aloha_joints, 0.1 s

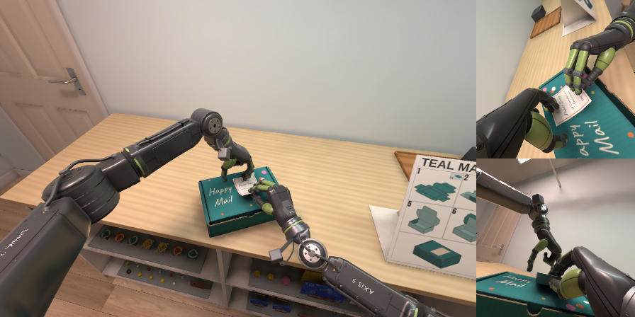R joints 18 36 -52 105 -84 -24 139, 511 -48 958, 67 61 -43, 55 -1 83, 0, tips 16 42 123, 23 51 124, 7 54 125, -10 43 56, -22 42 51. L joints 75 14 -73 62 82 -70 -26, 575 8 956, -6 16 -99, -34 93 17, 51, tips 15 -14 124, 23 -79 125, 6 -79 125, -10 -40 66, -22 -39 60. Torso joints 472. Base. Head 0 41. Camera 108 -1 1448, 75 0 -66, 0 -100 0
[1.301, 0.237, -1.271, 1.085, 1.430, -1.215, -0.454, 0.53, 0.015, -0.014, 0.124, 0.023, -0.079, 0.125, 0.006, -0.079, 0.125, -0.010, -0.040, 0.066, -0.022, -0.039, 0.060, 0.312, 0.632, -0.910, 1.834, -1.462, -0.425, 2.426, 0.00, 0.016, 0.042, 0.123, 0.023, 0.051, 0.124, 0.007, 0.054, 0.125, -0.010, 0.043, 0.056, -0.022, 0.042, 0.051, 0.472, 0.000, 0.000, 0.000, -0.001, 0.720]

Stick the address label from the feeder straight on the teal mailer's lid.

[1.293, 0.233, -1.273, 1.077, 1.426, -1.207, -0.460, 0.53, 0.015, -0.014, 0.124, 0.023, -0.080, 0.125, 0.006, -0.079, 0.125, -0.010, -0.040, 0.066, -0.022, -0.039, 0.059, 0.311, 0.632, -0.910, 1.835, -1.462, -0.425, 2.426, 0.00, 0.017, 0.051, 0.120, 0.021, 0.045, 0.122, 0.006, 0.050, 0.124, -0.010, 0.043, 0.055, -0.021, 0.041, 0.051, 0.472, 0.000, 0.000, 0.000, 0.002, 0.720]
